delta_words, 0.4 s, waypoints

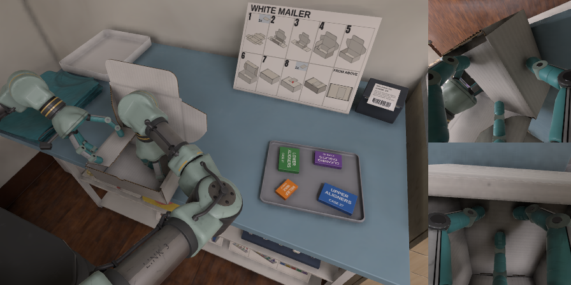R -193 636 458, 1 100 1, -75 1 -66, 44, tips 0 -32 145, 26 15 144, -24 15 144. L -345 567 483, 62 75 -24, -70 66 27, 92, tips 0 50 147, 47 -27 146, -50 -30 147. Base. Camera 1511, -4 76 65, 100 6 0

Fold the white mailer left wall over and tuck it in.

R down 13 near 2 tipnear 1 open 10t500497501i504502502m495502502 L right 13 down 24 near 2 tipaway 12 tipleft 30 close 11t500500500i495503500m508505500 B500500500
